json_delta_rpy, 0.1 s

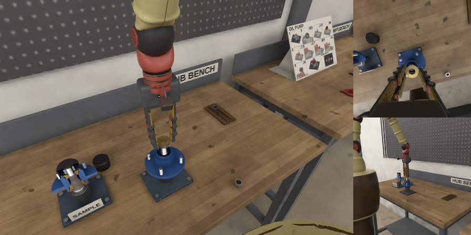R 505 65 192, 0 0 -100, 0 -100 0, 38. Base. Camera 86 150 595, 75 -23 -62, -31 -95 -2

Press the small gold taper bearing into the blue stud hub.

{"arm": {"position": {"x": 0.1, "y": 0.1, "z": -2.0}, "grip": 0.21}}
